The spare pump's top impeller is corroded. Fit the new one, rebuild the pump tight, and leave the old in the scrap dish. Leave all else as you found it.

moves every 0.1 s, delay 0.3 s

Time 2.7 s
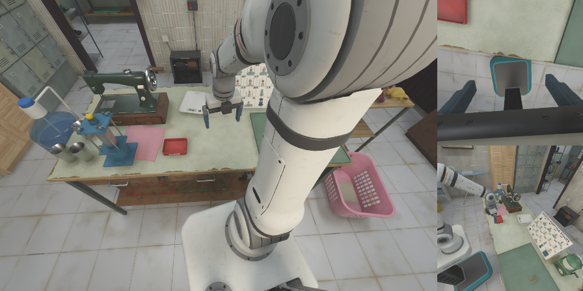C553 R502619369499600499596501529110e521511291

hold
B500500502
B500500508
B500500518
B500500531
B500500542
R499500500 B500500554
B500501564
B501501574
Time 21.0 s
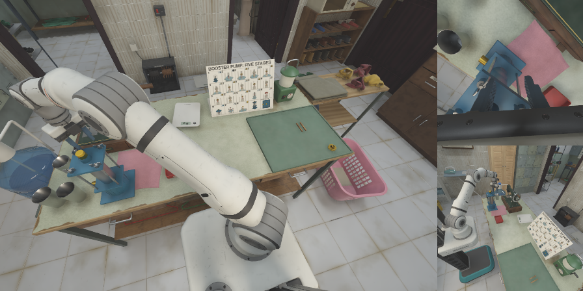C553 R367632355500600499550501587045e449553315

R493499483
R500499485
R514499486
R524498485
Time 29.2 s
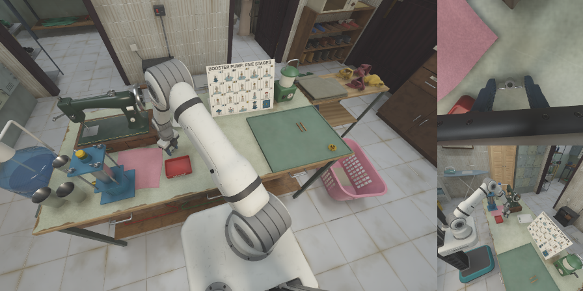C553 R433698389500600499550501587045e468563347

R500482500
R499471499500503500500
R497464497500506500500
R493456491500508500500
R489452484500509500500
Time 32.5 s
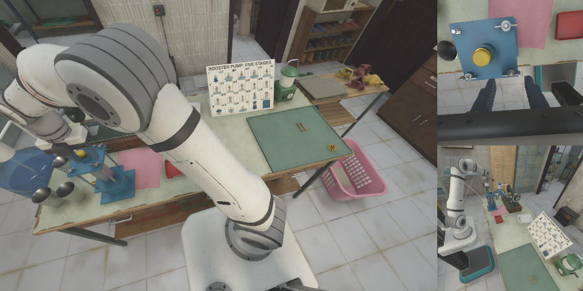C553 R390622330499600499597501525045e470529299

R500514500
R500512500
R500510500
R500508500
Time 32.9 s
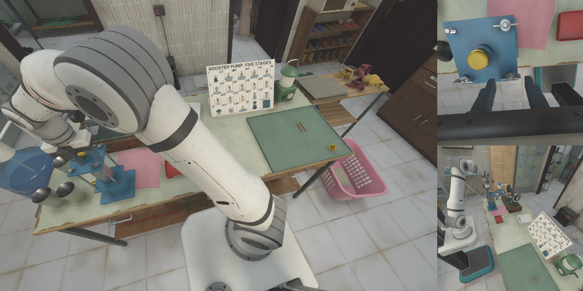C553 R390627330499600499597501526045e469529299

R500506500
R500505500
R501504500
hold
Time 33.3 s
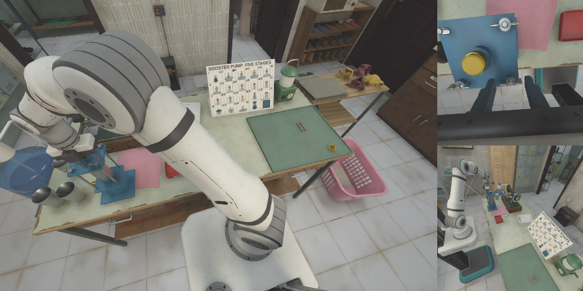C553 R390631330499600499597501526045e468531300

hold
R500500500500500500460
R500500500500500500460
R500500500500500500460
R500499500500500500462
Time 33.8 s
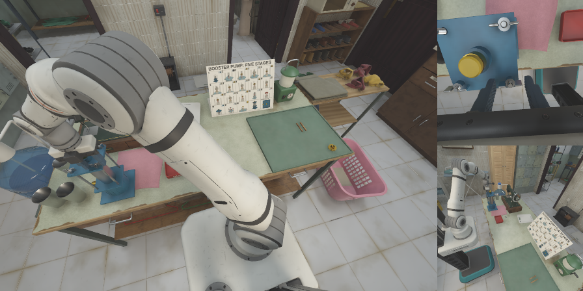C553 R390632330499600499597501526045e467531300

hold
hold
hold
hold
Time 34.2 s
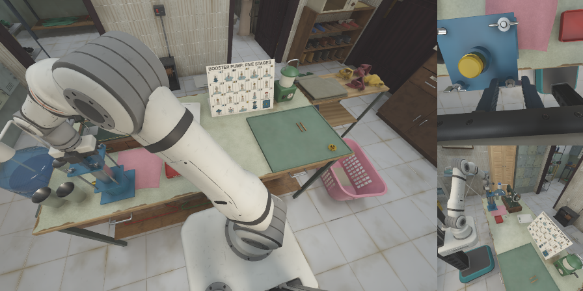C553 R390632330499600499597501526035e467531300

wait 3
R499498500
hold
hold
R500499500500478500500
R500499500500456500500
R499499500500446500500
R499499500500450500500
R499499500500468500500
R500499500500488500515
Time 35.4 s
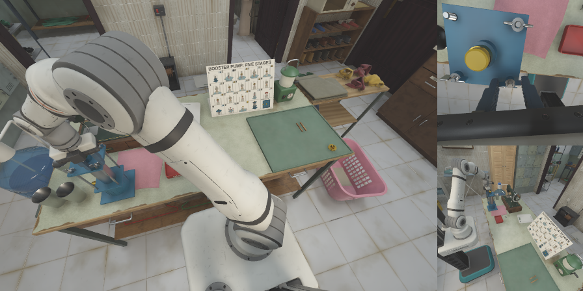C553 R390632330500600499584501553035e467531300

R499499500500498500510
hold
hold
R502500499
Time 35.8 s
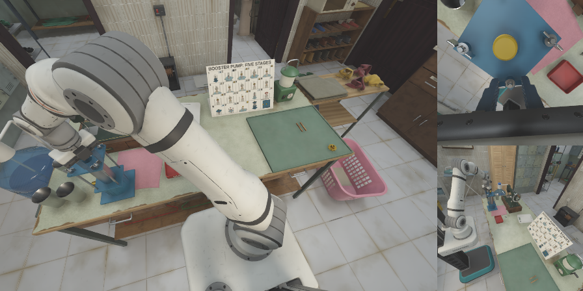C553 R389632330500600499550501587035e467531300

R508500495
R512500491
R508499489
R499499492
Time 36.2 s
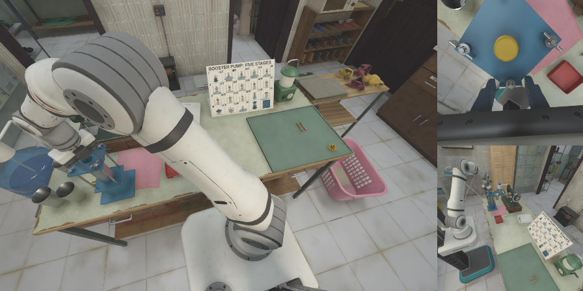C553 R389632330500600499550501587045e467531300

R484500503
R473500512
R474500511
R482501502
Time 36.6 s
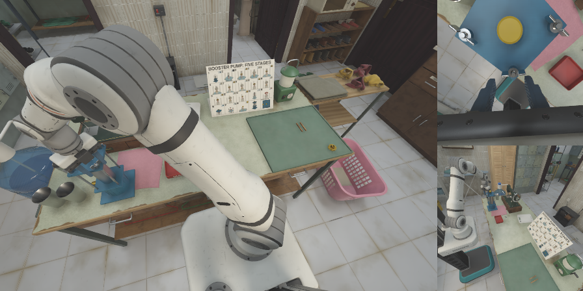C553 R391632326500600499550501587045e469529298

R489499490
R491499482
R494500482
R501500485
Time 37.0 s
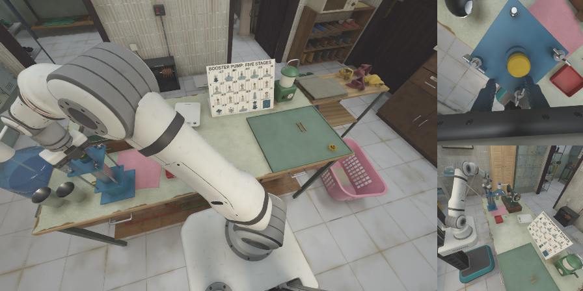C553 R382632329501600499550501587045e463535300

R514500485
R525499484
R524499490
R517500498
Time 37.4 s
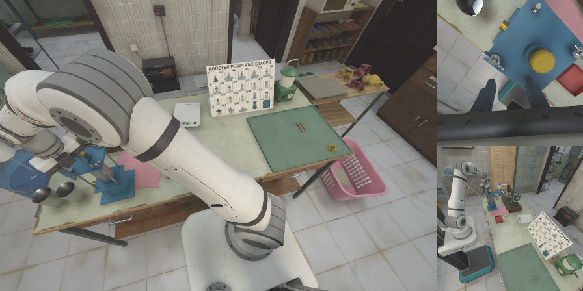C553 R380632323500600499550500587045e462534297

R512501510
R511501516
R507500517
R500500515
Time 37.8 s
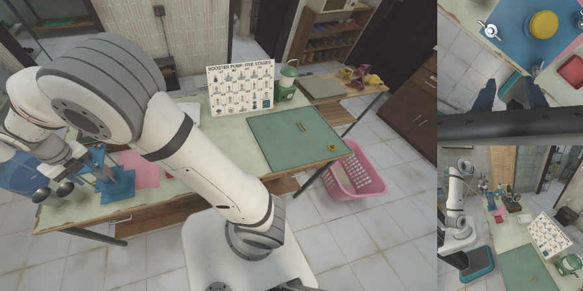C553 R389632319500600499550501587045e469529296

R487500515
R476500516
R476500510
R483501501
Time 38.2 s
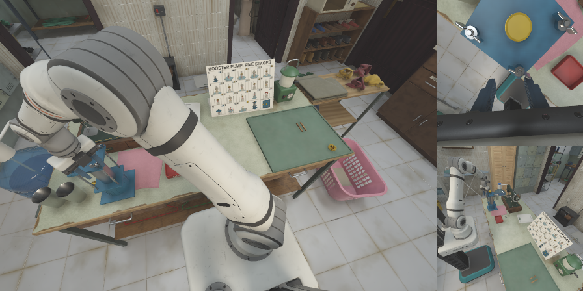C553 R391632325500600499550501587045e469529298

R489499490
R490499483
R493499483
R500500486
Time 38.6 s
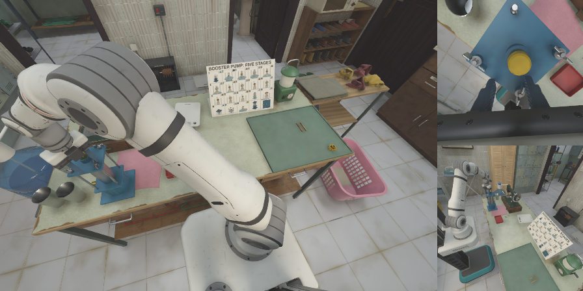C553 R383632329501600499550501587045e463534300

R513500486
R524500486
R523500490
R517499498
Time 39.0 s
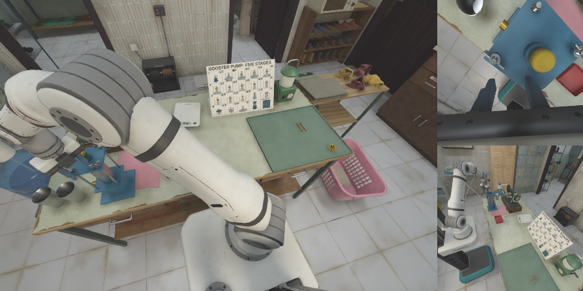C553 R380632323500600499550501587045e462534298

R512500510
R511500517
R507500518
R499500515
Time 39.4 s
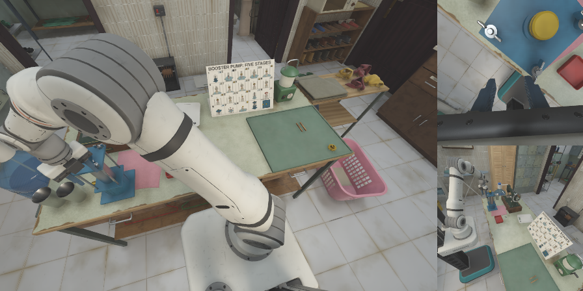C553 R388632319500600499550501587045e468529295

R486500515
R477500515
R477500510
R484500501
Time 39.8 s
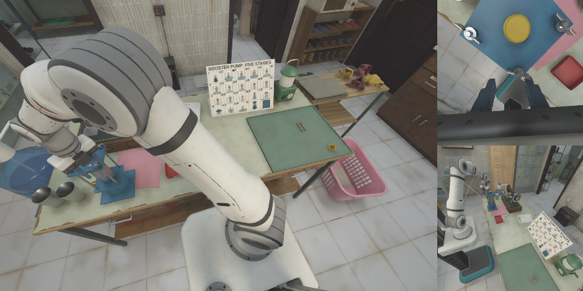C553 R390632326500600499550501587045e467531299

R488499490
R489500483
R494500483
R501500485
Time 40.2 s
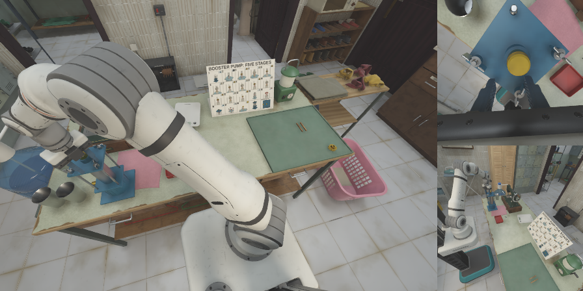C553 R383632329501600499550501587045e463534300

R514500485
R524500485
R523499490
R517499499
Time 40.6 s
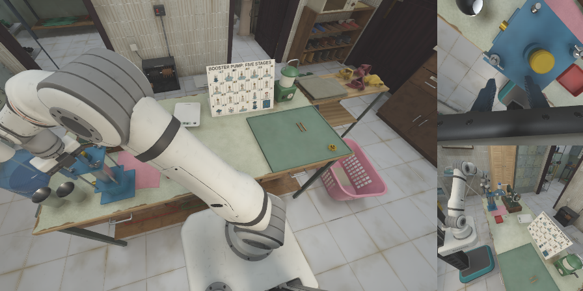C553 R380632323500600499550501587045e462534297

R512500510
R511500517
R507500517
R501500514
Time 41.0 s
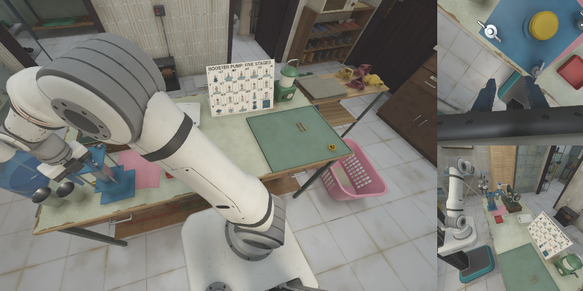C553 R388632319500600499550501587045e468529295

R497500508
R496500504
R501500506
R504499509
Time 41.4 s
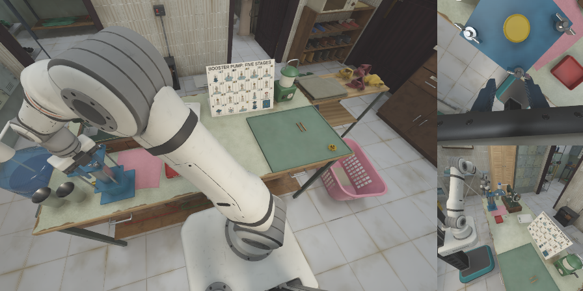C553 R391632325500600499550501587045e469529298

R500499509
R493499507
R492500504
hold
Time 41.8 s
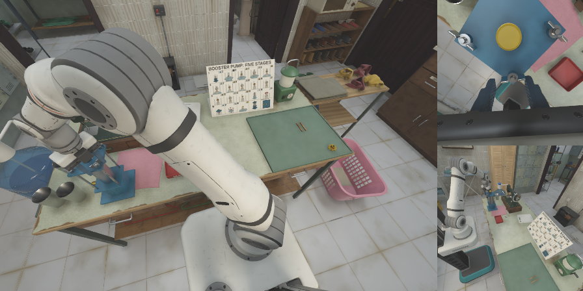C553 R391632328500600499550501587045e469530299

hold
hold
R500500500500500500460
R500500500500500500460
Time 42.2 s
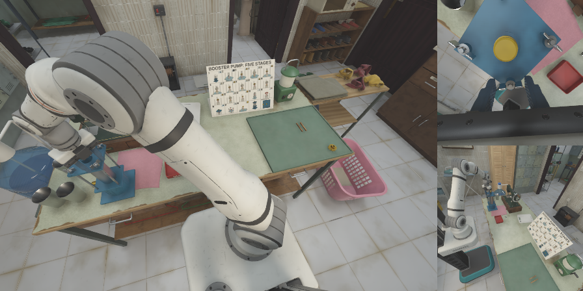C553 R389632330500600499550501587045e467531300

R500500500500500500460
R500500500500500500460
hold
hold
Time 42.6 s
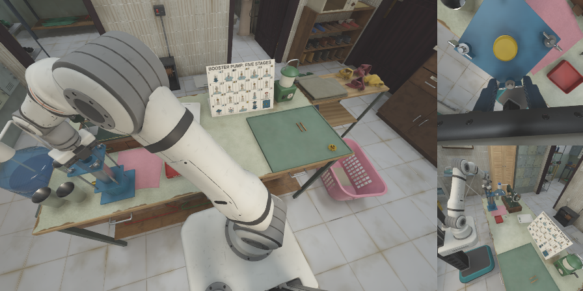C553 R389632330500600499550501587037e467531300

hold
R500499500
R500497500
R500496499
R500496499
R500497500
hold
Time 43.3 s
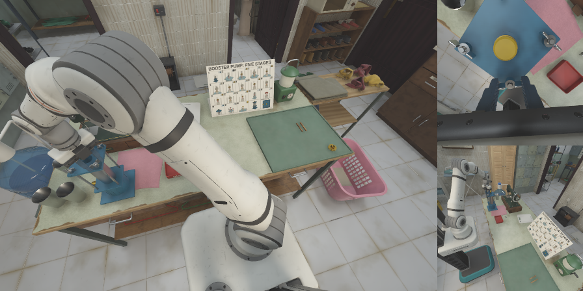C553 R389631330500600499550501587035e467531300

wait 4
R501501500
hold
hold
hold
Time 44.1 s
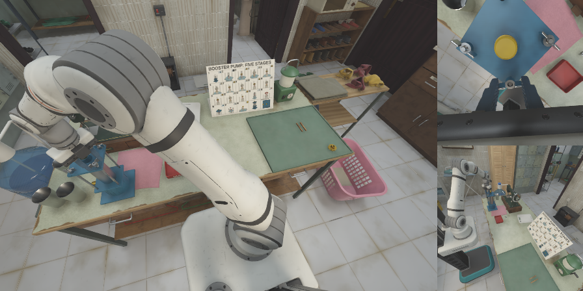C553 R389630330500600499550501587035e468531300

R500491499
R501483500
R503479502
R506482506
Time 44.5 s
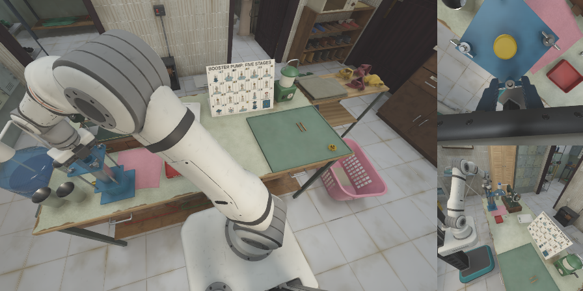C553 R389630330500600499550501587035e468531300

R512489513
R519495519
R524503524
R526512528
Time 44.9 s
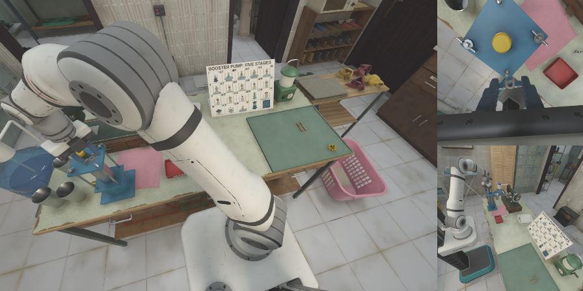C553 R391623332500600499550501587035e471528299

R528521532
R530527533
R531531532
R530534531
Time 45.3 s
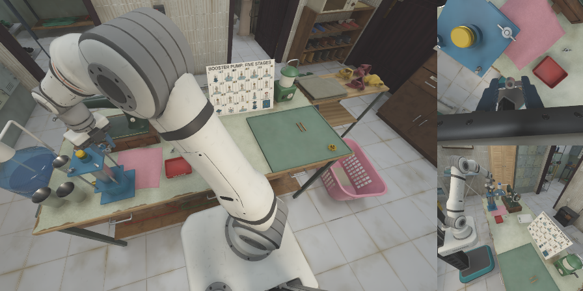C553 R401626342500600499550501587035e476526303

R530535531
R530536532
R530536531
R530537530
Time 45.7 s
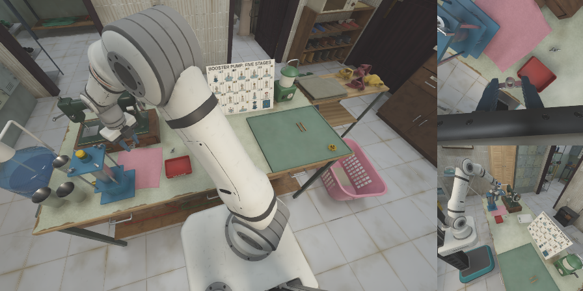C553 R413639356500600499550501587035e477528310

R530536530
R530536530
R529537529
R528538529
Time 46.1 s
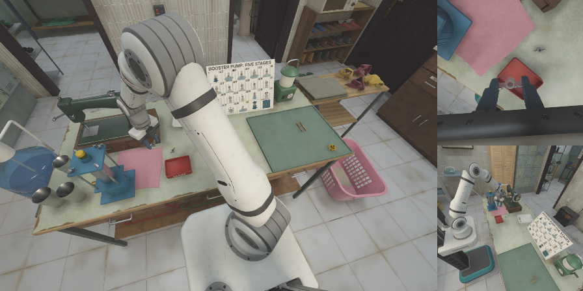C553 R426655369500600499550501587035e477532320

R529538530
R529537530
R527535528
R523532524
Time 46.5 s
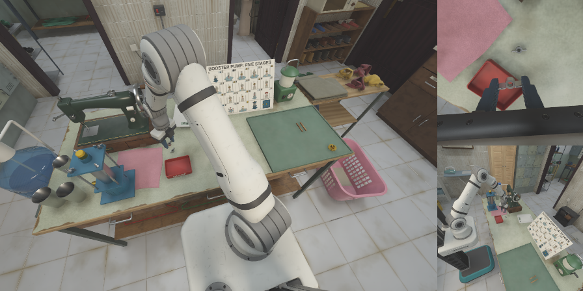C553 R438671382500600499550501587035e477540333

R515529518
R509526511
R504521505
R502517501
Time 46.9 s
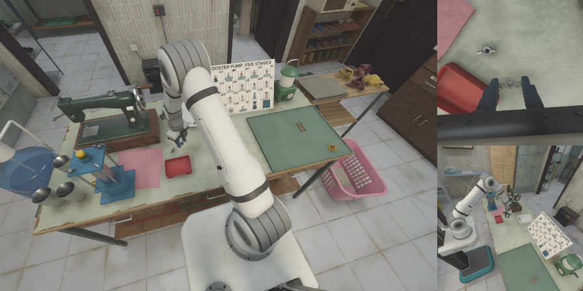C553 R449685393500600499550501587035e479550345

R501513499
R500510499
R500507500
R500506500
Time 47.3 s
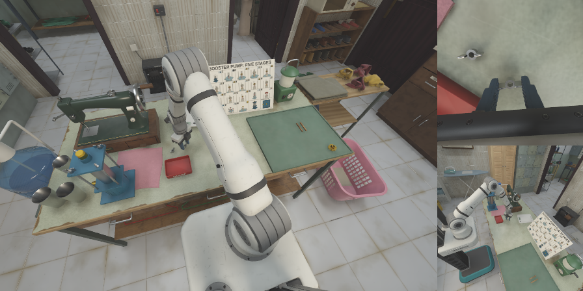C553 R450694395500600499550501587035e478557351

hold
hold
R500500500500500500515
R500500500500500500510
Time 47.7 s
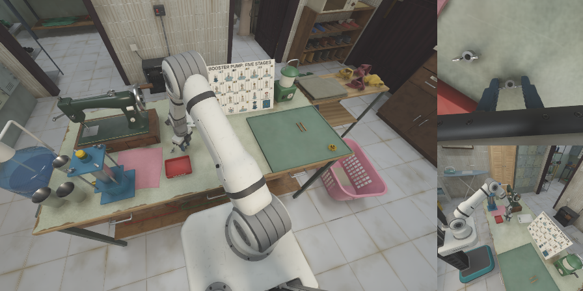C553 R450697395500600499550501587035e477560352

hold
hold
R500500500
hold
hold
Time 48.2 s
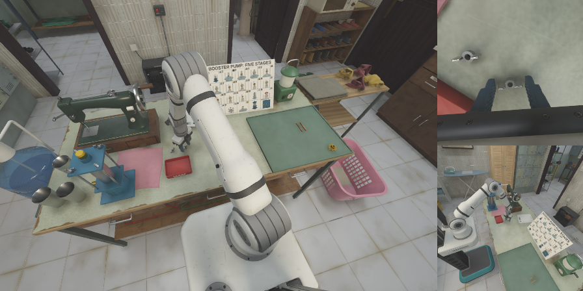C553 R450697395500600499550501587045e477560352

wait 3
R500491500
R500482500500501500500
R501471500500503500500
R501463500500506500500
R499455499500508500500
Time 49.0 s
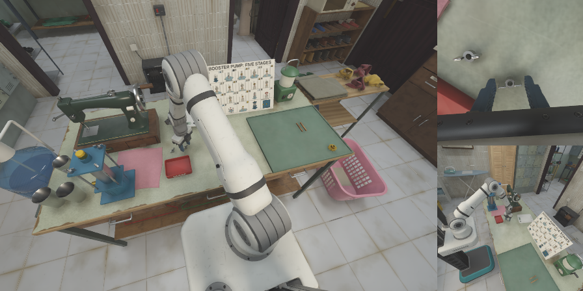C553 R450695395500600499550501587045e478559351

R495450497500509500500
R487449492499509500500
R480452487499509500500
R472458481500509500500
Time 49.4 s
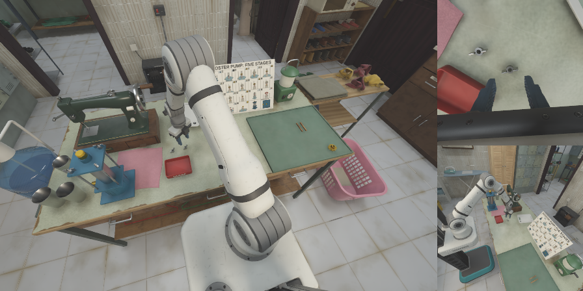C553 R450676395500600499559500580045e482546343

R466463477500509500500
R462468475500509500500
R461471474499509500500
R461472473499509500500
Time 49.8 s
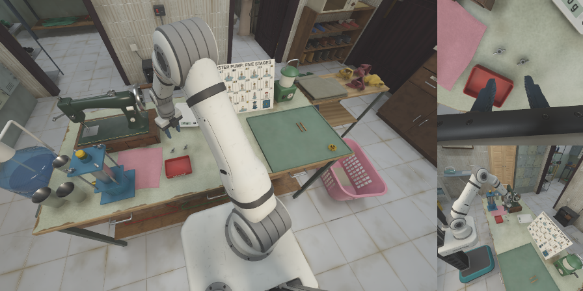C553 R441659389500600499568501573045e483538335

R461472474500509500500
R461471474500509500500
R462471474499509500500
R462471474499509500500
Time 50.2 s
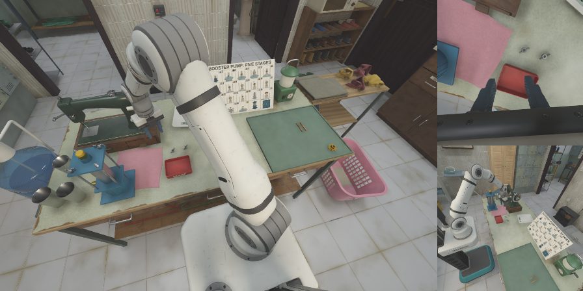C553 R425647378500600499578501563045e479534325

R461471473500509501500
R460471473500509501500
R460472474500509500500
R462475476500509500500
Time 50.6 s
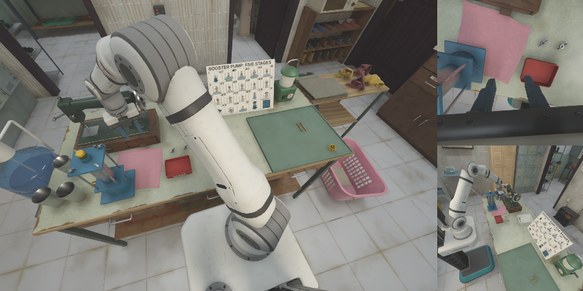C553 R409634367500600499585500552045e475532317

R465478478500509500500
R472484481499509501500
R479491485499509501500
R487500491500509500500
